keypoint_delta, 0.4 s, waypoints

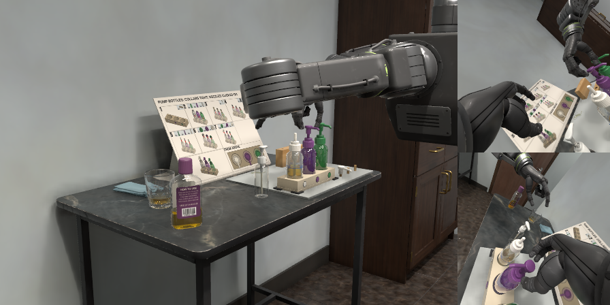R 239 209 1408, -2 100 -6, -96 -4 -27, 36, tips 12 15 104, 20 64 105, 5 64 105, -9 34 53, -18 33 48. L 82 175 1279, -7 77 64, 8 64 -76, 25, tips 6 -21 104, 17 -79 105, 5 -37 53, -9 -36 47, -18 -35 42. Base. Camera 397, 0 20 98, 100 1 0

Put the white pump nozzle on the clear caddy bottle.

R504494502504499502495499500t500500500i500500500m500500499r500500502l500500501 L500500500500503496500497503t500500500i500500500m500500500r500501500l500500500 B500500500
